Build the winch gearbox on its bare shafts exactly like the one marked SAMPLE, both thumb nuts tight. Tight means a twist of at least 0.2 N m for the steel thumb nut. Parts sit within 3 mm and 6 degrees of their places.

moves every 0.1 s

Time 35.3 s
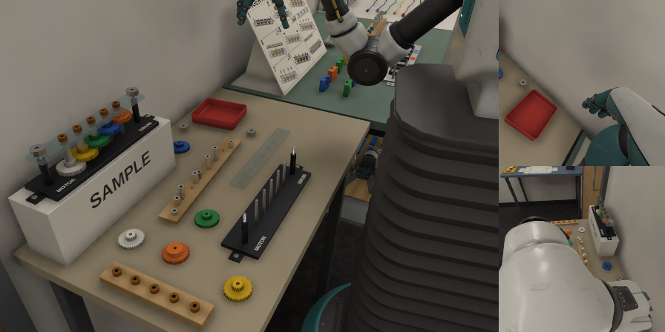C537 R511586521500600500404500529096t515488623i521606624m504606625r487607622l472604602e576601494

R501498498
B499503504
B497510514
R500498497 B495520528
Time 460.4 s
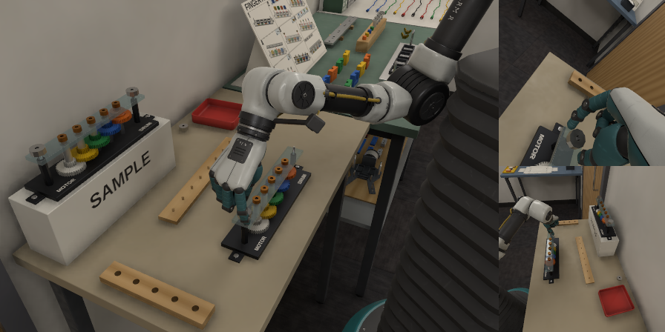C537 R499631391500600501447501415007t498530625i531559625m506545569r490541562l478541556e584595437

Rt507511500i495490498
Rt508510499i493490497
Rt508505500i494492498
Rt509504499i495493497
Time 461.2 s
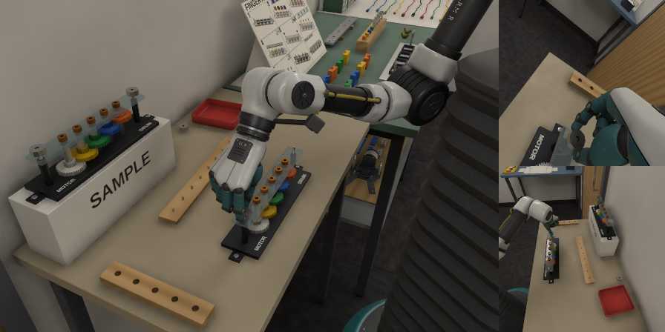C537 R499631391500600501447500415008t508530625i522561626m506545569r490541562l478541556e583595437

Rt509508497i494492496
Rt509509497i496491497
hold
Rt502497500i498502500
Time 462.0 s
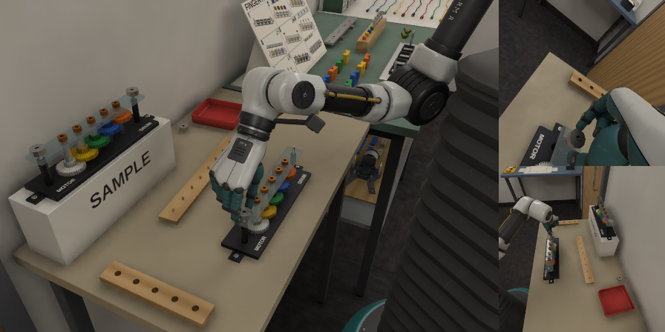C537 R499631391500600501447501415017t511524625i519567626m506545569r490541562l478541556e584595437

Rt485506500i514494500
Rt489508500i510492500
Rt497509500i503492499
Rt505510500i497490498
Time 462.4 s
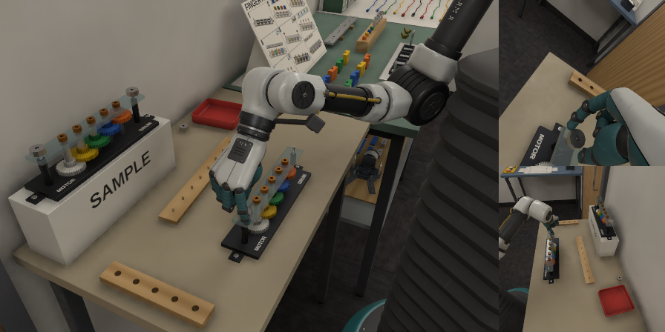C537 R499631391500600501447501415005t499532625i530559626m506545569r490541562l478541556e584595437

Rt509511499i494489497
Rt509506500i495492498
Rt508505499i494493497
Rt508504499
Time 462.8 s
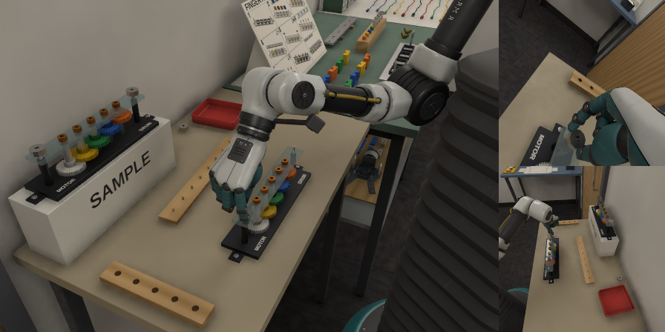C537 R499631391500600501447500415003t503533625i527558626m506545569r490541562l478541556e584595437

R501499500t509505499i494493497
Rt510505499i494493497
Rt511506498i493493497
Rt512507498i494492497
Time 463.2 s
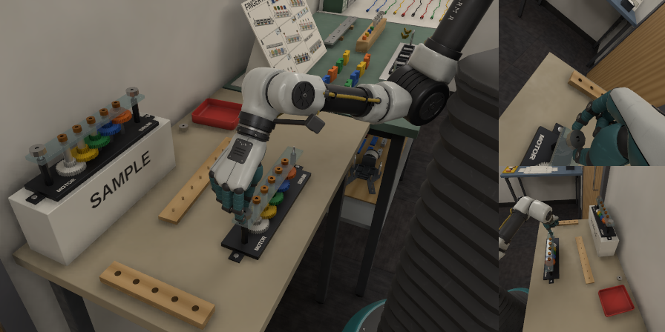C537 R499631391500600501447500415009t508530625i521562626m506545569r490541562l478541556e583595437

Ri495491496
Rt508509498i497491497
Rt503499499i497501499
Rt502496500i499504500
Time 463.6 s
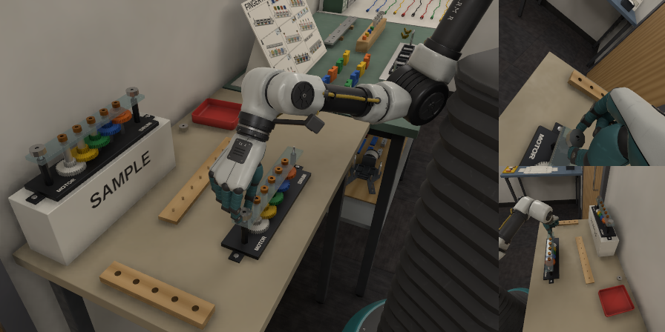C537 R498631391500600501447500415011t514528625i516563626m506545569r490541562l478541556e583595437

Rt501495500i500504500
Rt497496500i504503500
Rt490500500i509499500
Rt485505500i513495500
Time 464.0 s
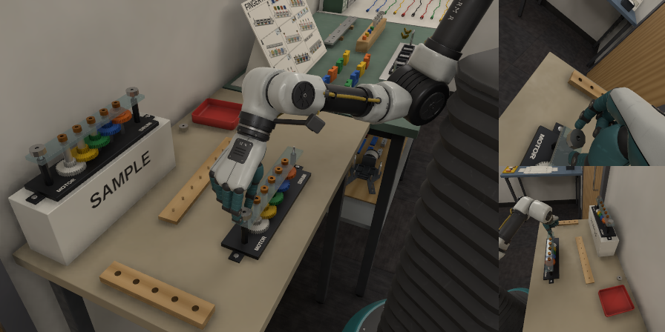C537 R499631391500600501447501415017t508524625i522566626m506545569r490541562l478541556e584595437

Rt486508500i512492500
Rt494509499i507492499
Rt502510499i499491498
Rt508511499i494490498
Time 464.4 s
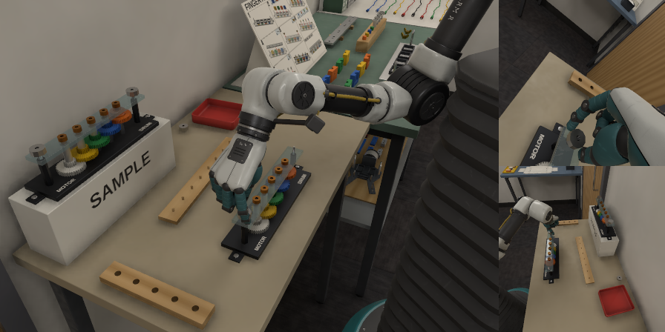C537 R499631391500600501447500415002t500535624i530557625m506545569r490541562l478541556e584595437

Rt510506500
hold
Ri496493497
Ri495493497
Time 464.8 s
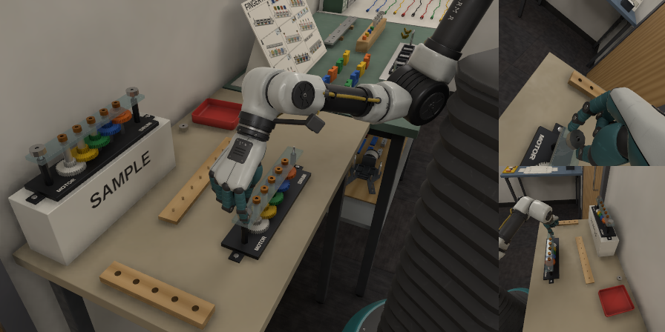C537 R499631391500600500447500415003t503533625i528558626m506545569r490541562l478541556e583595437

Rt507505499
Rt508505499i495493497
hold
Rt508506499i496492497
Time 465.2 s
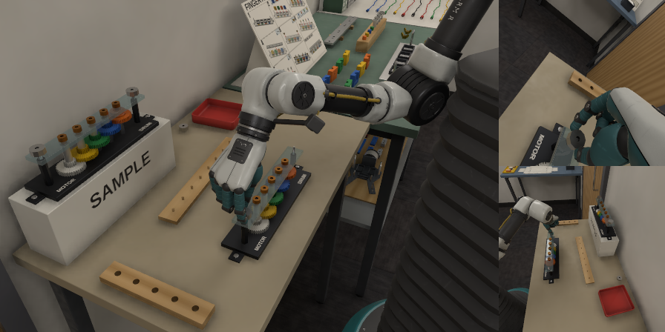C537 R499631391500600501447500415006t505531625i525560626m506545569r490541562l478541556e583595437

Ri496492497
Rt501499500i498500500
Rt499497500i500502500
Rt497495499i502503499
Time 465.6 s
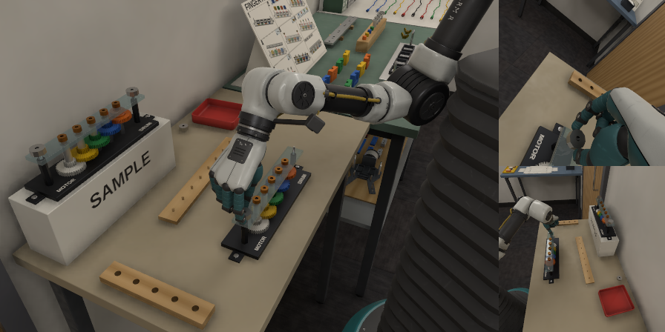C537 R499631391500600501447500415010t505529625i524563626m506545569r490541562l478541556e583595437

Ri503502499
Rt496499500i504500500
Rt494503500i505497500
Rt494505500i506495500
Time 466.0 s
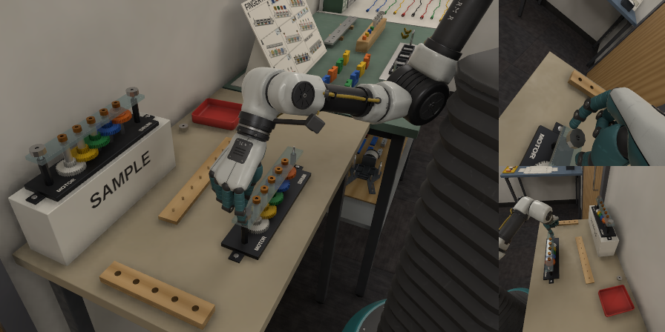C537 R499631391500600501447501415013t501527625i528563626m506545569r490541562l478541556e584595437

Rt497506500i503495500
Rt502507500i499494499
Rt507509500i495491498
Rt509510499i493489497
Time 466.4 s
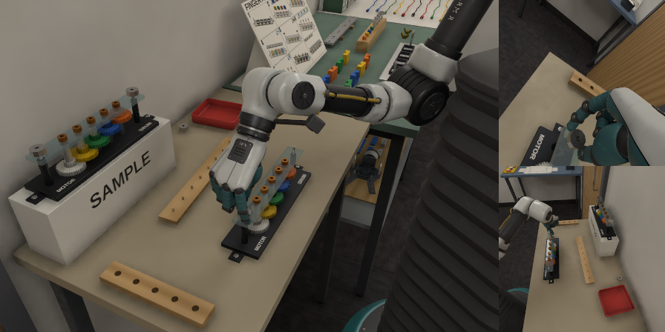C537 R499631391500600501447500415002t501535625i530557625m506545569r490541562l478541556e584595437

Rt508505500i494492498
hold
Rt508504500
hold
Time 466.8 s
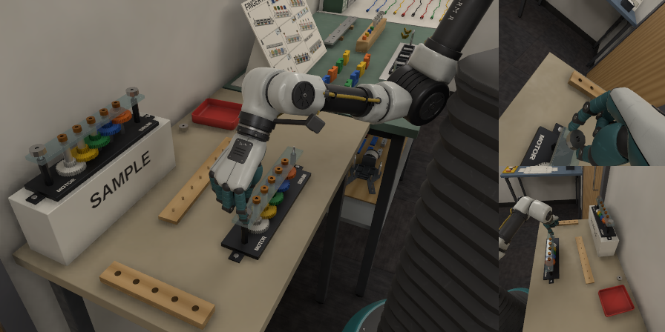C537 R499631391500600500447500415004t503533625i528559626m506545569r490541562l478541556e584595437

Ri497492497
hold
hold
Ri496492497
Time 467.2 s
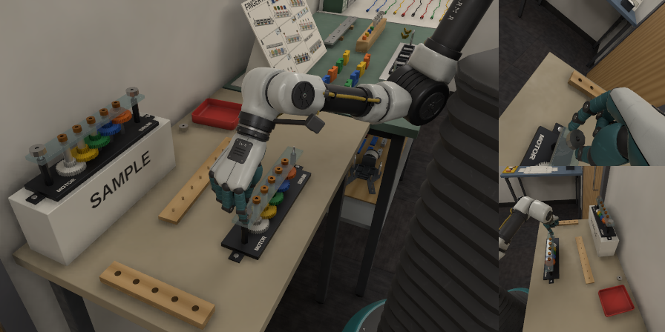C537 R499631391500600501447500415004t504533625i528559626m506545569r490541562l478541556e583595437

hold
Rt503507499i497492497
Rt498502499i500496498
Rt495498499i503501499
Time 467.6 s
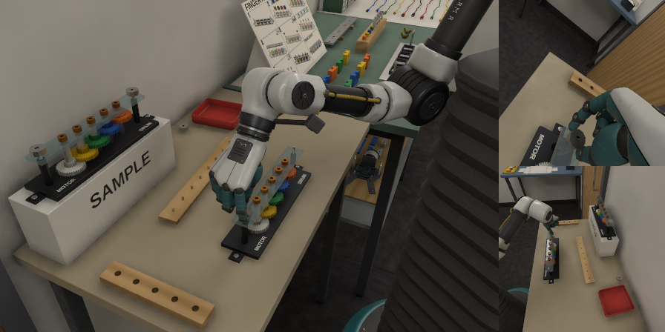C537 R499631391500600501447500415004t503533625i528559626m506545569r490541562l478541556e583595437

Rt496496500i502502500
Rt501493500i498505500
Rt508492500i491506500
Rt513493500i487506500
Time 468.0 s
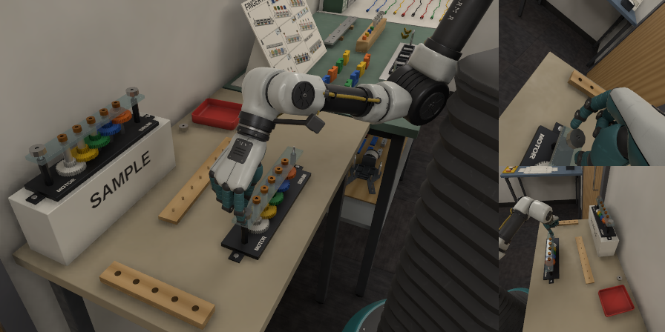C537 R499631391500600501447501415014t505526625i524565625m506545569r490541562l478541556e584595437

Rt499500500i501500500
Rt501501500i500501500m500499502r500500501
Rt506500500i496503500m500499504r500500502l501499503
Rm500499504
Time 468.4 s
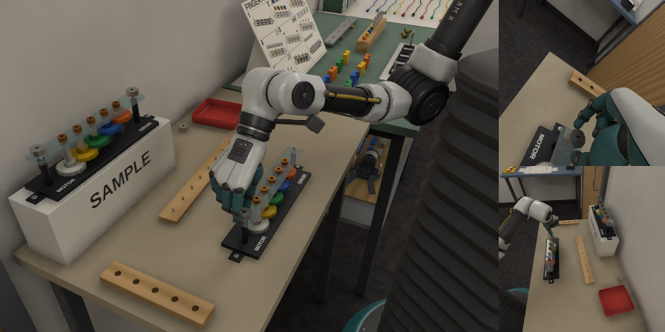C537 R499631391500600501447501415016t511525625i520568626m506544572r490541564l478540558e584595437

Rt507509500i493499500m500499503r500499503l501499503
Rt502507500i497496500
Rt501507500i499495500
Rt500500499i500494500
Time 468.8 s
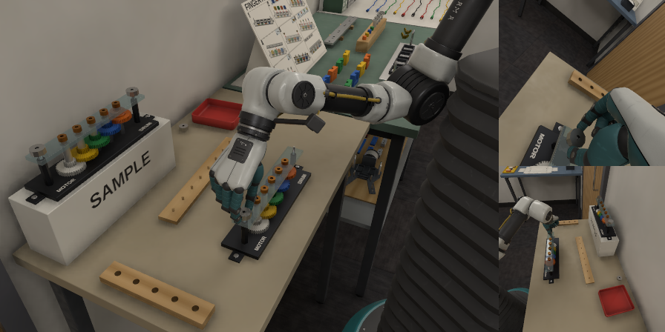C537 R499631392500600501447501415011t515528625i515566626m506544574r490540566l479539560e584595437

Rt500505498i500497499
Rt501510498i501493498m500500499r500500499l500500499
Rt501514497i501491497m500500497r500500497l500500497
hold
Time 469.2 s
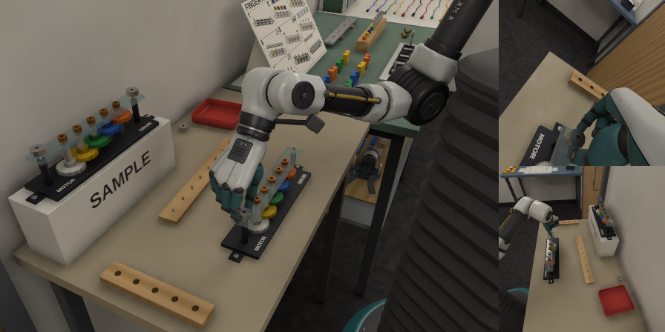C537 R499631391500600501447501415010t514529625i515564625m506544572r490540564l479539558e584595437

Rm500500497r500500497
Rm500500497r500500497l501501498
Rm500500497l501501498
Rt502512497m500500497r500500497l501501498
Rm500500497r500501497l500500498
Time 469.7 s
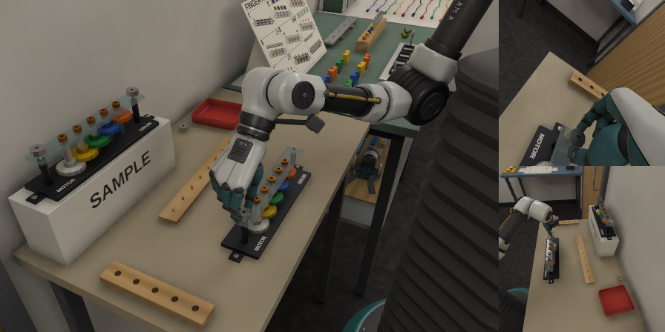C537 R499631392500600501447501415010t514529625i515564625m507544569r490540561l479540555e584595437

hold
Rm500500497r500501497l500500498
hold
Rm500500497r500501498l500501498
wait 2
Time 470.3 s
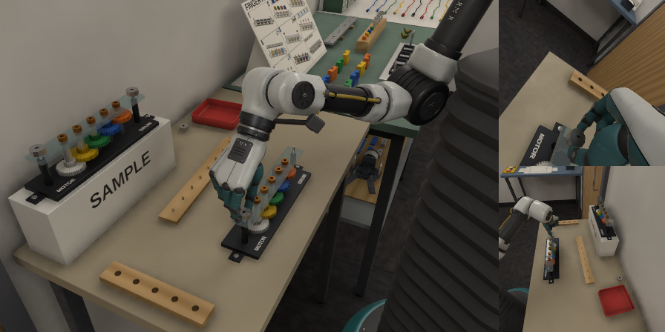C537 R499631392500600501447501415010t514529625i515564625m507544563r490542557l478541552e584595437

Rm500501499r500501499l500501499
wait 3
Rt501507498i501493498m500500501r500500501l500500501
Rt500498500i500503500m500500502r500499502
Rt499495500i501505500m500500503l500499502
Rt495497500i505504500r500499502l501499502
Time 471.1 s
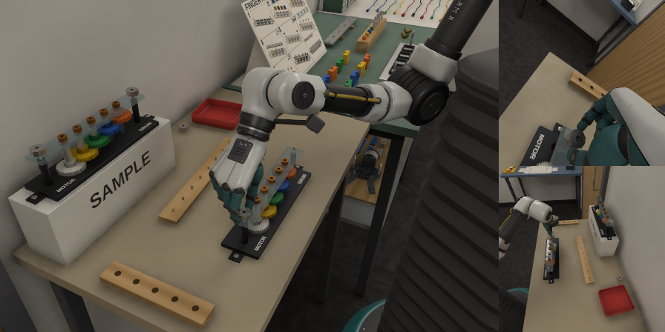C537 R499631391500600501447500415015t514526625i516567625m507545565r490541558l478541552e584595437

Rt489501500i510500500m500500502r500500502
Rt486506500i514494500m500499502r500500502l501500502
Rt488508500i512493500r500500502
Rt495509500i505492500m500500502
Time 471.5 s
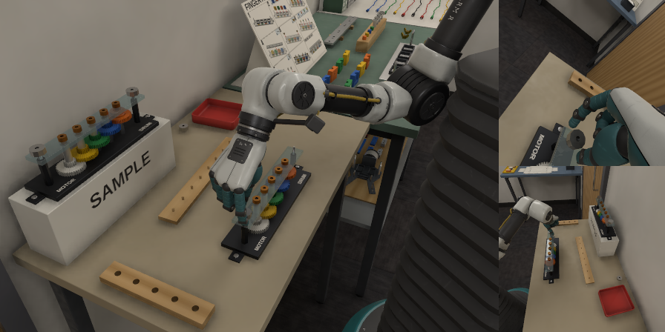C537 R499631391500600501447500415008t499530625i531563626m507544567r490541560l479541555e584595437

Rt503510500i497491499r500500501
Rt509511499i494489497r500500501l500500501
Rt510506500i495492498m500500501
Ri496493498
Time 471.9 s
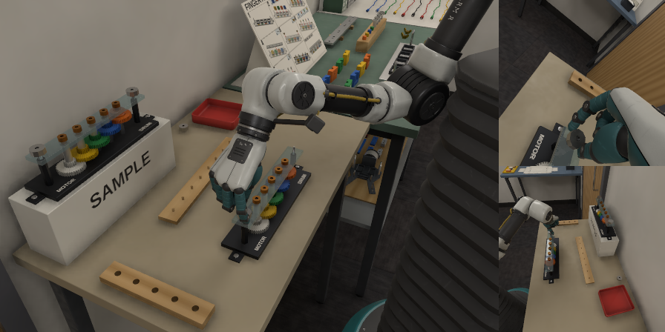C537 R499631391500600501447500415001t502535625i528559626m507544569r490541561l479541555e584595437

Rt509504500i495494498
Rt509505499i494494497
Rt510505499i494494497r500500501
Rt511506498i494494497
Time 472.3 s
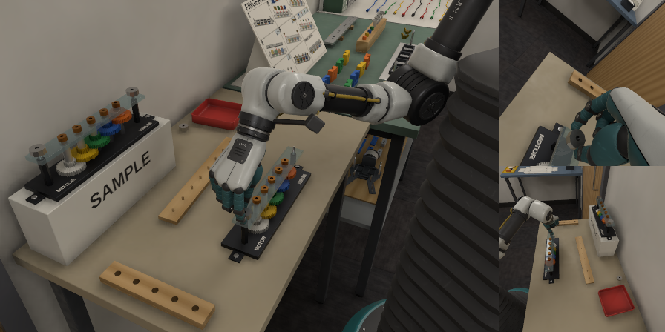C537 R499631391500600501447500415006t505532625i524561626m507544569r490541562l478541556e583595437

Rt511507498i494493497m500500501
Rt511508497i495492497
Ri496492497
Rt505500500i497501500
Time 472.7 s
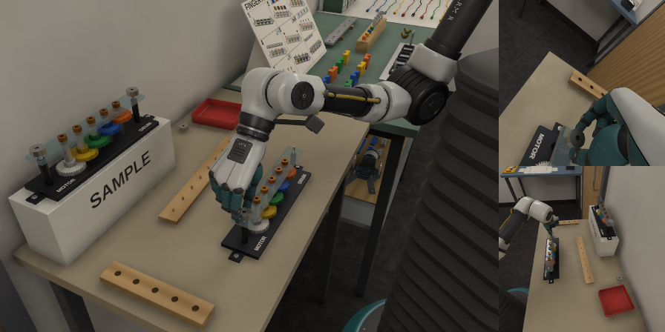C537 R498631391500600501447501415010t512529625i516563625m507544570r490541562l479541556e583595437

Rt503497500i498504500
Rt502496500i499506500
Rt498497500i502504500
Rt491500500i508501500
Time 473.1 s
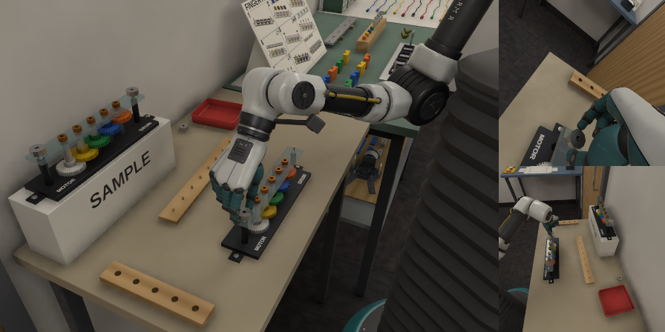C537 R499631391500600501447500415017t513525625i516568625m507544570r490541562l479541556e584595437

Rt486504500i513496500
Rt486508500i513493500
Rt493509500i508492500
Rt501510499i501491499
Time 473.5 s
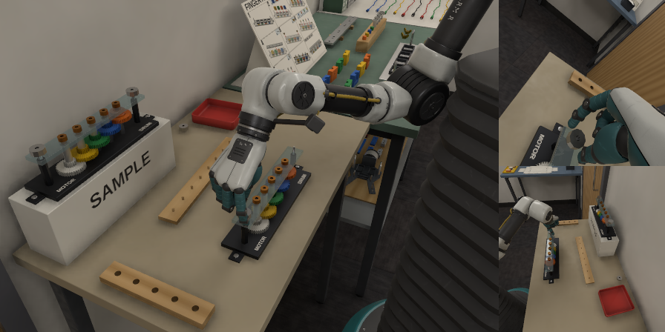C537 R499631391500600501447501415006t498532625i531561626m507544570r490541562l479541556e584595437

Rt507511500i495490498
Rt508510499i494490497
Rt509505500i495493498
Ri495493498
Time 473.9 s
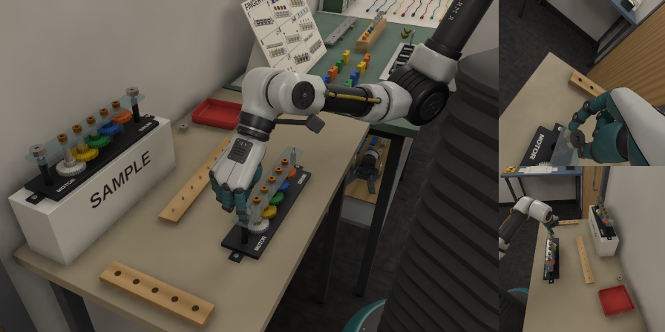C537 R499631391500600501447500415001t501536625i528559626m507544570r490541562l479541556e584595437

Rt510504499i495494497
Rt510505499i494494497
Rt511505498i494493497
Rt511506498i494493497
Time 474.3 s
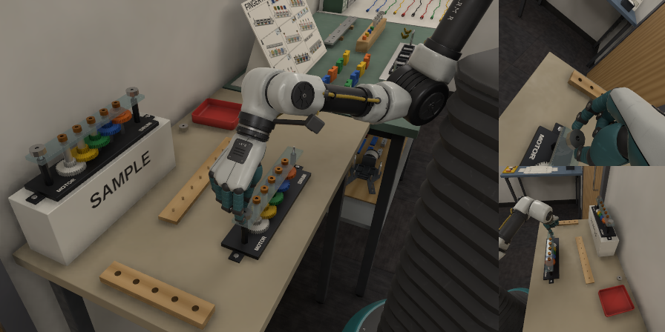C537 R498631391500600501447500415006t506532625i522562626m507544570r490541562l479541556e583595437

Rt511507498i495492497
Rt510509498i495492497
hold
Rt504498500i498503500
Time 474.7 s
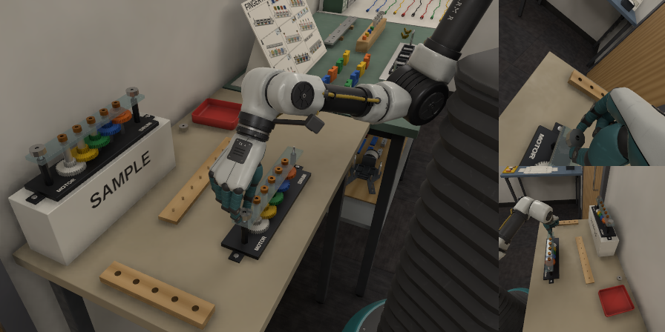C537 R498631391500600501447501415009t512529625i515563625m507544570r490541562l479541556e583595437

Rt503495500i500506500
Rt501495500i501505500
Rt495498500i506502500
Rt488503500i511498500
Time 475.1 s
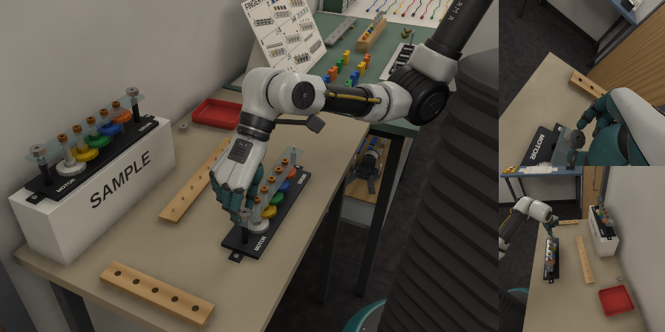C537 R499631391500600501447501415016t511525625i519568625m507544570r490541562l479541556e584595437

Rt485507500i514494500
Rt489508499i510492500
Rt497509499i503492499
Rt505510500i497490499
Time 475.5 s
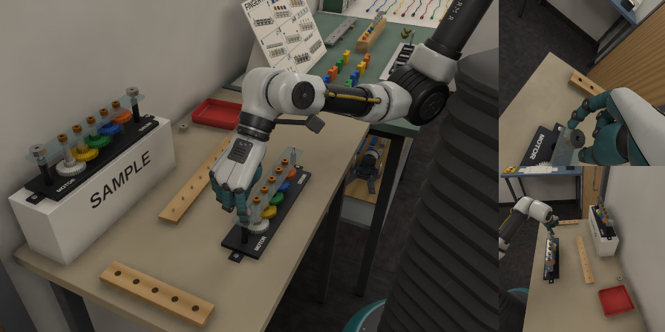C537 R499631391500600501447500415003t499534625i530560625m507544570r490541562l479541556e584595437

Rt509511500i494489498
Rt509506500i495492498
Ri495494498
Rt509504499i495494497
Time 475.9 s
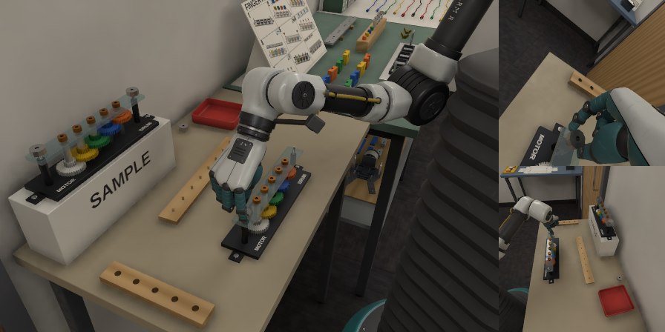C537 R499631391500600501447500415002t502535625i527559626m507544570r490541562l479541556e584595437

Rt510505499i495494497
Rt510505499i494494497
Rt511506498i494494497
Rt511507498i494493497
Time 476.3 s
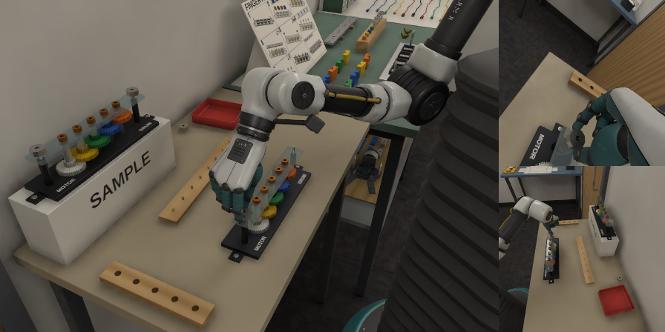C537 R499631391500600501447501415008t507530625i521562626m507544570r490541562l479541556e583595437

Rt511509497i495492497
hold
Rt504499500i497502500
Rt502497500i498505500
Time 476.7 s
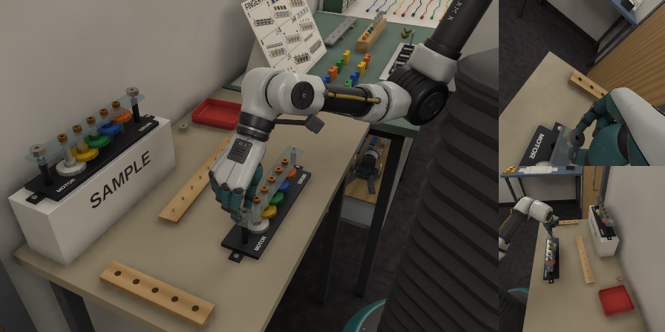C537 R498631392500600501447501415011t513528625i516564625m507544570r490541562l479541556e583595437

Rt501496500i499505500
Rt498498500i504503500
Rt491501500i510500500
Rt486505500i514495500
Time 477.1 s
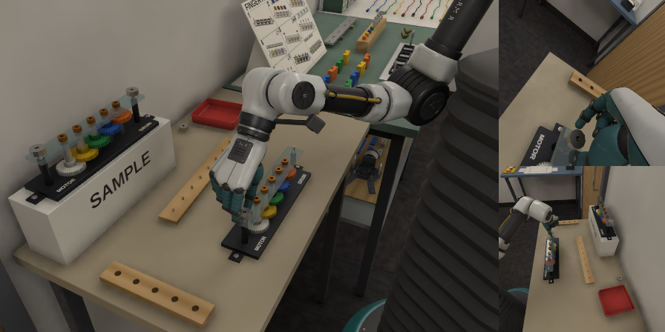C537 R499631391500600501447500415016t510525625i519568625m507544570r490541562l479541556e584595437

Rt486508499i512493500
Rt494508500i506492500
Rt502510500i499491499
Rt508511500i494490498
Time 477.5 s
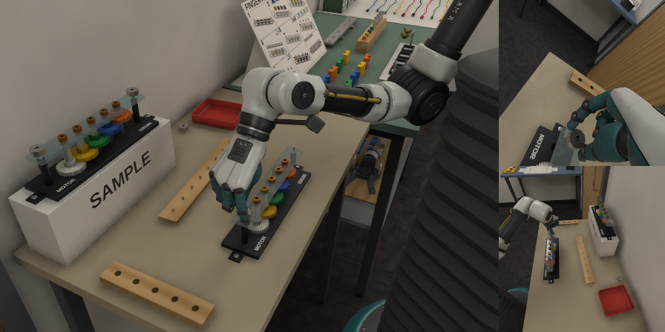C537 R499631391500600501447500415003t499533625i530559625m507544570r490541562l479541556e584595437

Rt510507500i494492498
hold
Rt509505500i495493498
Rt509505499i495493497
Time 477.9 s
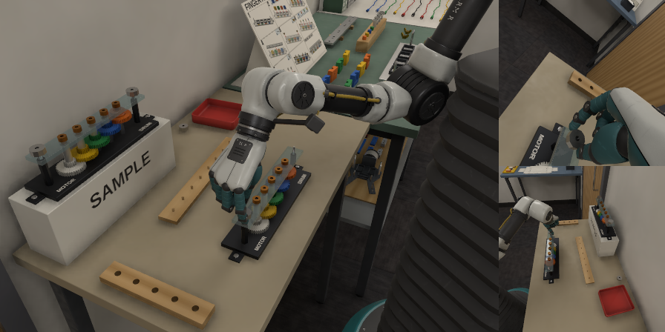C537 R499631391500600501447500415003t503534625i526560626m507544570r490541562l479541556e583595437

Rt510505499i494494497
Rt511506498i494493497
Rt511507498i494493497
Rt511508498i495492497
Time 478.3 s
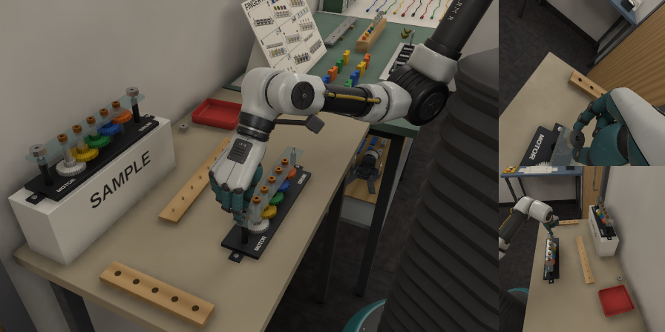C537 R498631391500600501447500415008t508530625i520563626m507544570r490541562l479541556e583595437

Ri496492497
Rt505499500i496501500
Rt503497500i498503500
Rt503495500i500505500
